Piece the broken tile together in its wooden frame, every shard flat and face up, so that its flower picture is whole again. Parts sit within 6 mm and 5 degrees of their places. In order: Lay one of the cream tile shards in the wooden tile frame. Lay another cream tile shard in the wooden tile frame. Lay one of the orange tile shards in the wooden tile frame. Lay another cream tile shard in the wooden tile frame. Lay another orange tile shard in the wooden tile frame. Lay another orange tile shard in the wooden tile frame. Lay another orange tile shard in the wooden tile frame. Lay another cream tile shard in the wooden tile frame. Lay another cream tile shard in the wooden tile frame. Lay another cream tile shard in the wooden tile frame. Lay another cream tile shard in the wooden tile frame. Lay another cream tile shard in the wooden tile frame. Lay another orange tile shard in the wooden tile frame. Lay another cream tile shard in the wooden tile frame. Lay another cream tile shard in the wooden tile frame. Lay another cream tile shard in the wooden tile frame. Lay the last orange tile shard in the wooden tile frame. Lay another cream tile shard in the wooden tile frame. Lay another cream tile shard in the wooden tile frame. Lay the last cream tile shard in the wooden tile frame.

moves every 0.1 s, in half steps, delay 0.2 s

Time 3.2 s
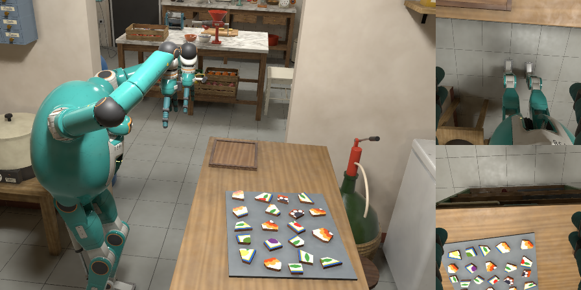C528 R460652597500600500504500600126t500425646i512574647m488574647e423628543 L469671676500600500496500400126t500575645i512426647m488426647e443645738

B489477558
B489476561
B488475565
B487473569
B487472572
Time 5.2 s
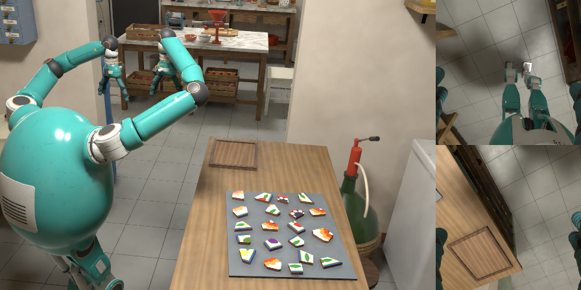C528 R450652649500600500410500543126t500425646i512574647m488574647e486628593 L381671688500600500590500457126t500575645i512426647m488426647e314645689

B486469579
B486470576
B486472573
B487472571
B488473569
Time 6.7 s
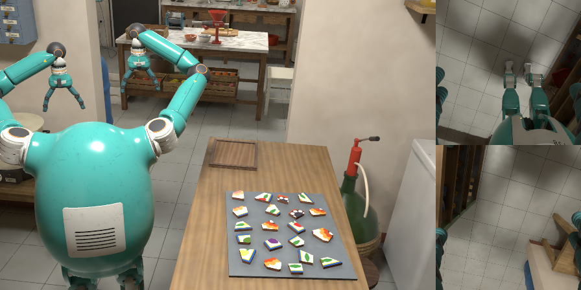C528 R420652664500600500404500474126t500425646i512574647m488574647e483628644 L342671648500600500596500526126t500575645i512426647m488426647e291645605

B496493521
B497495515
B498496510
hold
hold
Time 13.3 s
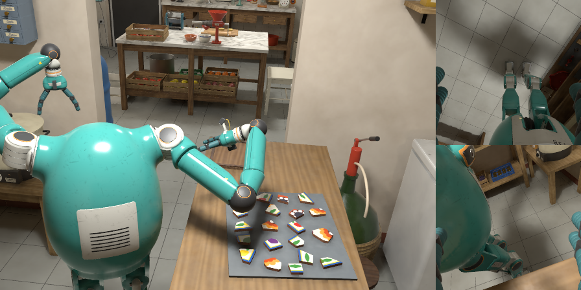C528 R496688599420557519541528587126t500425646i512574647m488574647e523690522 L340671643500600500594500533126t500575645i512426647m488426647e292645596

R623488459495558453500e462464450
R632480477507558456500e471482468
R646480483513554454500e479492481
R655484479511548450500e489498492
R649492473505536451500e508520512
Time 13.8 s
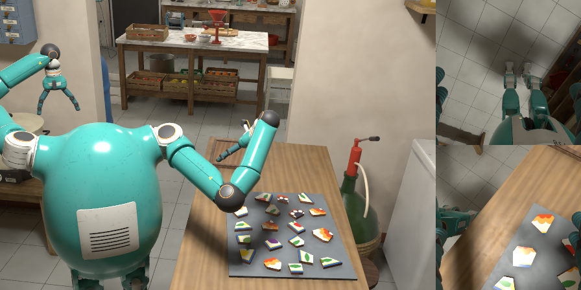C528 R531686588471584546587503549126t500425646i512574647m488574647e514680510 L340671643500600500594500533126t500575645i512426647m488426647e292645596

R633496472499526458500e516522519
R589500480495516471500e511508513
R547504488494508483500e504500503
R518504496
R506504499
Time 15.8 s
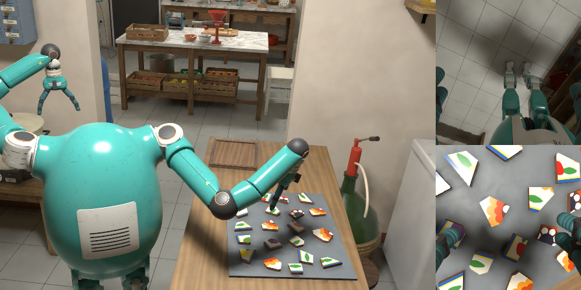C528 R561715555486597520526484595096t500442646i512555646m488555646e510688509 L340671643500600500594500533126t500575645i512426647m488426647e292645596

R484584428485420479500t500507500i500488493m500488493e437528471
R486574436489428479500t500508500i500487488m500487488
R488560450494442483500t500509499i500489486m500489486
R493538468496464488500t500509495i500496493m500496493
R496520484499482494500t500509492i500498495m500498495
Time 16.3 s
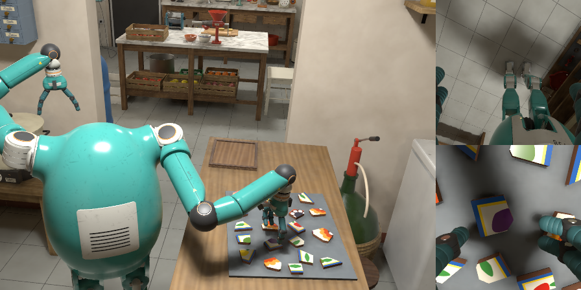C528 R557736537497600501458498591065t500452646i512534636m488534636e494694502 L340671643500600500594500533126t500575645i512426647m488426647e292645596

R499508494t500510488
R500502500500498500500t500506492
Rt500503494
Rt500502496
R500502500t500503498i500499499m500499499
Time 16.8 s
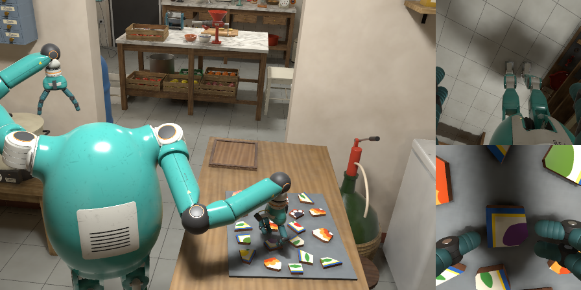C528 R556739534500600500451500587051t500464633i512532631m488532631e491695501 L340671643500600500594500533126t500575645i512426647m488426647e292645596

R502516499t500503502i500497499m500497499
R504532498500502500500t500501499i500500499m500500499
R502530499t500500498i500501501m500501501
R500520500t500503497i500496501m500496501
R500510500t500510499
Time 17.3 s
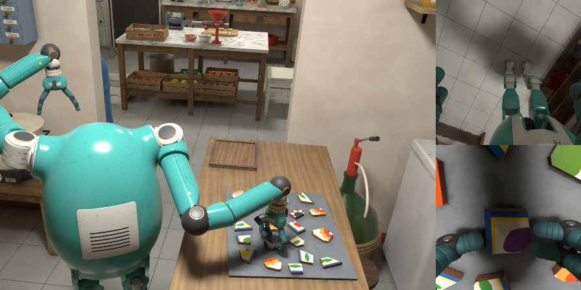C528 R557744534500600500451500587047t500467631i512531630m488531630e491697502 L340671643500600500594500533126t500575645i512426647m488426647e292645596

R500504500t500510499i500495500m500495500
Rt500497500i500495500m500501500
Rt500501498i500499499m500498499
Rt500504497i500497498m500495498
Ri500499499m500496499
R500500500t500505499
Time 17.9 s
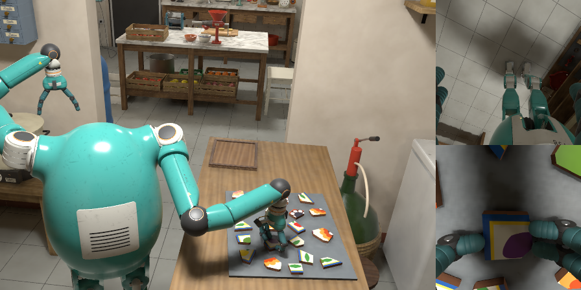C528 R557745534500600500451500587041t500470629i512527630m488530630e490697502 L340671643500600500594500533126t500575645i512426647m488426647e292645596

R500498500i500498500
R500492500
R499488503
R498480505
R495472516500502500500t500505498i500496498m500495498
R487470542500504500500e513502507
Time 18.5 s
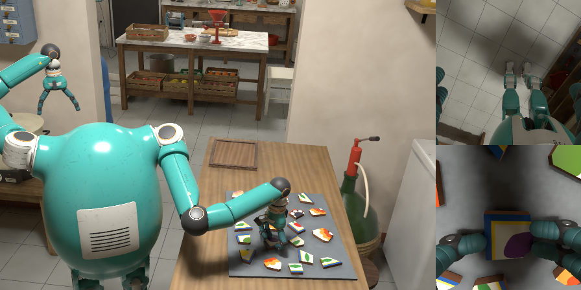C528 R557743535500600500451500587041t500471630i512527631m488530631e491697501 L340671643500600500594500533126t500575645i512426647m488426647e292645596

R478472569500506500500
R468478597500510500500t500507497i500495498m500494498
R460480616500512500500
R458482626500514500500
R458484631501514502500t500508497i500493498m500493498e572504547
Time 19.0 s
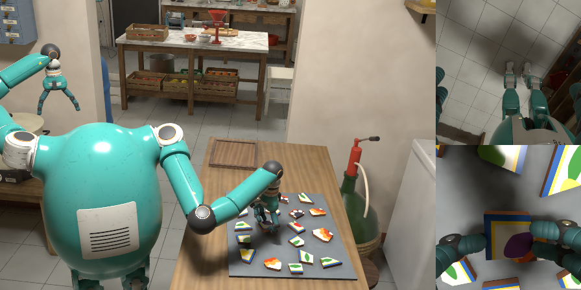C528 R551736552501600500457500590041t500471630i512527630m488530631e495697504 L340671643500600500594500533126t500575645i512426647m488426647e292645597

R458488631501514502500e582488553
R458490631501514502500e588480561
R457492629501514502500e592468573
R456494627501514502500e587474589
R457494629500514500500e581480605
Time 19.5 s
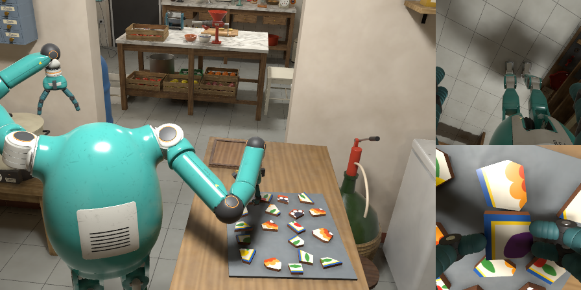C528 R538732591500600500470501595041t500471630i512527631m488530631e521694522 L340671643500600500594500533126t500575645i512426647m488426647e292645596

R458496631502512499500e574474617
R456498631503514501500e564466624
R456498627503514501500e552458626
R457500629501514502500e537464633
R457504629501514502500
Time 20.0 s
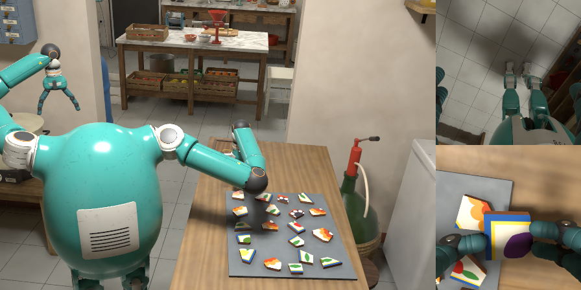C528 R527732623500600499481501598041t500471630i512527631m488529631e537688548 L340671643500600500594500533126t500575645i512426647m488426647e292645596

R455506630503514501500
R454504628503512501500
R459506619503512501500
R465510609502512499500
R469516596503510501500
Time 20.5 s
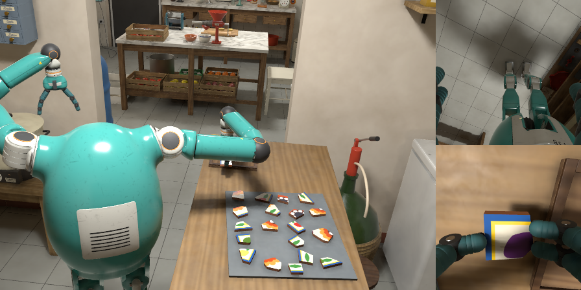C528 R513733661500600499495501600041t500471630i512527631m488529631e541677592 L340671643500600500594500533126t500575645i512426647m488426647e292645597

R473518585503508501500
R479524562
R487528538503502501500
R494526514
hold
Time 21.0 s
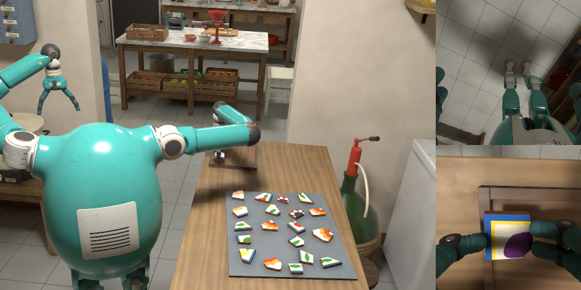C528 R507738681500600500501500600041t500471630i512527631m488529631e534676611 L340671643500600500594500533126t500575645i512426647m488426647e292645597

hold
hold
hold
R499502498
R502504495501500502500
R504506494
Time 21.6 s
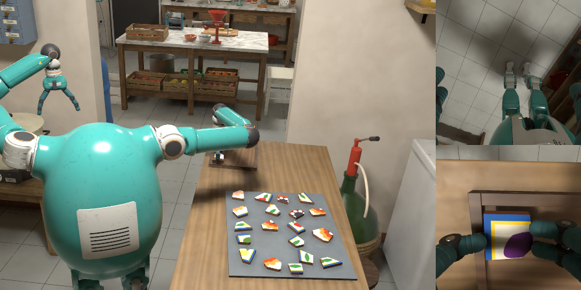C528 R507740681500600500501500600041t500471630i512527631m488529631e534677612 L340671643500600500594500533126t500575645i512426647m488426647e292645597

R503508496
R500510500
R500512500
R500510500
R496510497
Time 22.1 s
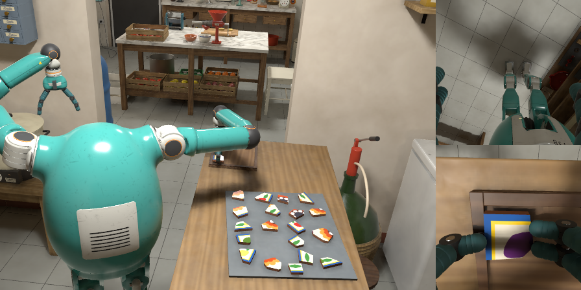C528 R507742680499600501501499600041t500471630i512527631m488529631e535678610 L340671643500600500594500533126t500575645i512426647m488426647e292645597

R496508497t500505498i500496498m500496499
Rt500501500i500499500m500499500
Rt500499500i500501500m500501500
Rt500497500i500503500m500503501
hold
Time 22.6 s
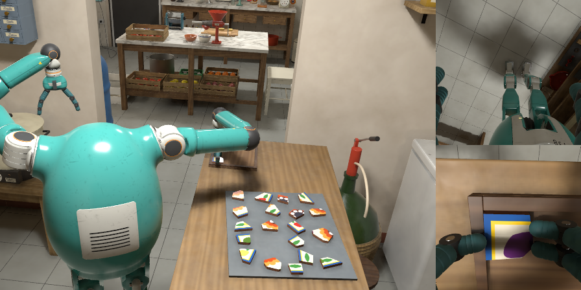C528 R507744680499600501501499600041t500470630i512527631m488529631e535679610 L340671643500600500594500533126t500575645i512426647m488426647e292645597

hold
Ri500502500m500500499
Rm500499499
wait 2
R500494500
R500486500
